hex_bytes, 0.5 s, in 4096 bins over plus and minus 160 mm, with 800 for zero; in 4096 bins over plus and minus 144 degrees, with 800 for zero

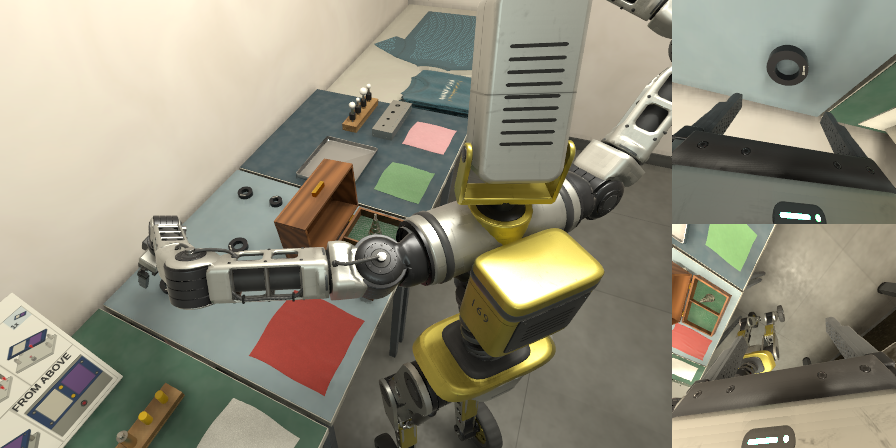R 411 442 882, 0 100 0, 93 0 37, 110. L -517 820 642, -46 87 19, -38 0 -92, 110. Base. Camera 910, -5 73 68, 100 6 0

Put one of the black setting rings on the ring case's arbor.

8008008008008008000008F27D897A8008007FB376800800800
